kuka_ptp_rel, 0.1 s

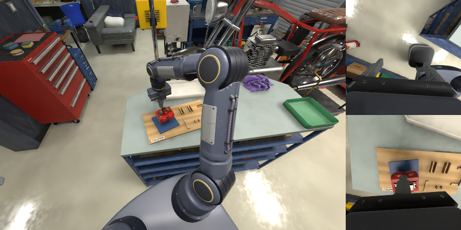R joints -10 29 -9 88 -18 65 11, 500 -230 134, 0 -1 -100, -3 -100 1, 0. L joints 12 -5 -1 93 -20 88 -13, 336 379 286, 0 0 -100, 0 -100 0, 110. Torso joints 530. Base. Head -30 51. Camera 38 -38 658, 54 -32 -78, -50 -87 0

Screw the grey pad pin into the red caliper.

R: PTP_REL {A1 0.34, A2 -0.93, A3 -1.44, A4 0.93, A5 0.87, A6 -0.67, A7 4.10}
R: GRIP(20.0)
